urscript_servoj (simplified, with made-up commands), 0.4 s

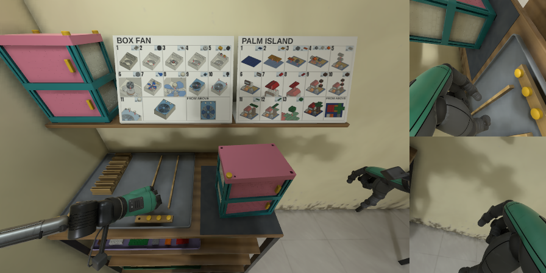R joints 83 123 -100 120 -107 37 -152, 301 -538 1004, 3 7 -100, 93 -37 0, 49, tips 15 3 125, 15 90 125, 6 43 74, -10 40 66, -21 39 60. L joints 77 74 -115 129 15 -20 6, 384 159 916, 57 6 -82, -14 99 -2, 14, tips 15 -26 125, 15 -67 125, 6 -43 74, -10 -40 66, -22 -39 59. Torso joints 357. Base. Head -6 36. Camera 100 -9 1428, 79 -9 -61, -11 -99 0
right: servoj([1.4435, 2.1536, -1.7395, 2.0974, -1.8762, 0.6457, -2.6500])
right: rq_move(125)
right: set_thumb([0.015, 0.003, 0.125])
right: set_index([0.015, 0.090, 0.125])
right: set_middle([0.006, 0.043, 0.074])
right: set_ring([-0.010, 0.040, 0.066])
right: set_little([-0.021, 0.039, 0.060])
left: servoj([1.3412, 1.2976, -2.0079, 2.2523, 0.2658, -0.3467, 0.0978])
left: rq_move(218)
left: set_thumb([0.015, -0.026, 0.125])
left: set_index([0.015, -0.067, 0.125])
left: set_middle([0.006, -0.043, 0.074])
left: set_ring([-0.010, -0.040, 0.066])
left: set_little([-0.022, -0.039, 0.059])
set_torso([0.357])
set_base([0.000, 0.000, 0.0000])
set_head([-0.1063, 0.6285])

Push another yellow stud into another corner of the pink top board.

right: servoj([1.4434, 2.1524, -1.7398, 2.0962, -1.8767, 0.6457, -2.6496])
right: rq_move(126)
left: servoj([1.0731, 1.3242, -1.8835, 2.1509, -0.0484, -0.2406, 0.2816])
left: set_thumb([0.015, -0.027, 0.125])
left: set_index([0.015, -0.068, 0.125])
left: set_middle([0.006, -0.043, 0.075])
left: set_ring([-0.010, -0.040, 0.065])
